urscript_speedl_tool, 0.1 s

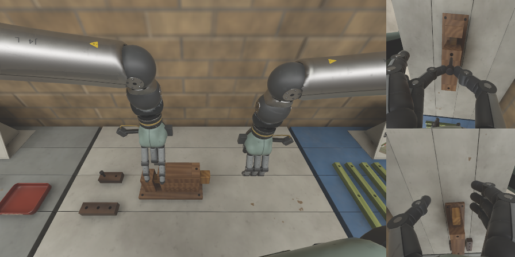R 190 481 305, 0 100 0, 0 0 -100, 72, tips 0 -46 145, 23 44 146, 0 44 147, -23 44 147. L -111 444 298, 0 100 -6, 0 6 100, 9, tips 0 13 144, 23 -78 145, 0 -13 146, -23 -87 142. Base. Camera 684, 0 73 69, 100 0 0

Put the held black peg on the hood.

speedl(in_tool([0.000, 0.000, 0.000, 0.00, 0.00, 0.00]), a=5) # right
rq_move(109) # right
set_thumb([0.000, 0.000, 0.000]) # right
set_index([0.000, 0.000, 0.000]) # right
set_middle([0.000, 0.000, 0.000]) # right
set_ring([0.000, 0.000, 0.000]) # right
speedl(in_tool([0.005, -0.004, 0.037, 0.00, 0.00, 0.00]), a=5) # left
rq_move(255) # left
set_thumb([0.000, 0.000, 0.000]) # left
set_index([0.000, 0.000, 0.000]) # left
set_middle([0.000, 0.000, 0.000]) # left
set_ring([0.000, 0.000, 0.000]) # left
set_base([0.000, 0.000, 0.00])
